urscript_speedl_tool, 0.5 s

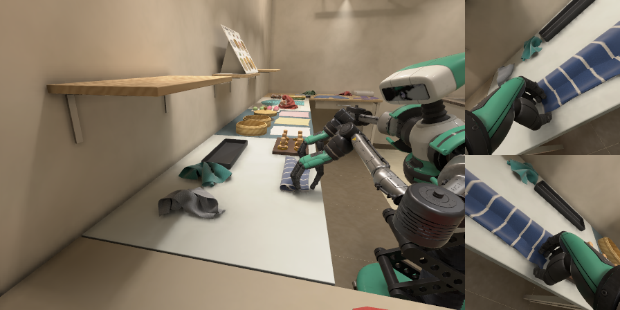R 332 385 1035, -6 100 2, -96 -6 26, 32, tips 15 23 124, 21 71 126, 4 70 125, -13 69 122, -28 69 110. L 249 383 795, -9 100 2, 96 9 -26, 32, tips 15 -23 124, 21 -71 125, 4 -69 125, -13 -69 122, -28 -71 109. Base. Camera 406, 0 33 94, 100 0 0

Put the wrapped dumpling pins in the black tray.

speedl(in_tool([0.002, 0.001, -0.007, 0.00, 0.00, 0.00]), a=5) # right
rq_move(130) # right
set_thumb([0.000, -0.020, 0.000]) # right
set_index([0.000, 0.020, 0.000]) # right
set_middle([0.000, 0.019, 0.000]) # right
set_ring([0.000, 0.021, 0.000]) # right
set_little([0.000, 0.019, 0.000]) # right
speedl(in_tool([-0.002, -0.001, -0.009, -0.02, 0.00, 0.00]), a=5) # left
rq_move(170) # left
set_thumb([0.000, 0.000, 0.000]) # left
set_index([0.000, 0.003, 0.000]) # left
set_middle([0.000, 0.000, 0.000]) # left
set_ring([0.000, 0.000, 0.000]) # left
set_little([0.000, 0.000, 0.000]) # left
set_base([0.000, 0.000, 0.000])
